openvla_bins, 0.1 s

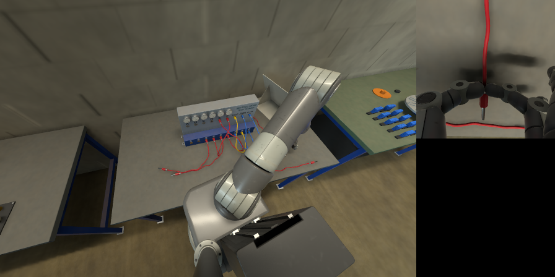R 508 73 983, 6 53 84, 95 -29 12, 0, tips 0 -14 158, 30 107 170, 0 9 160, -30 103 172. Base. Head -24 56. Camera 1698, 0 -55 -83

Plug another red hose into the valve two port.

128 128 128 128 128 128 0 128 128 128 128 128 128 128 127 127 128 128 128 128 128 128 128 128
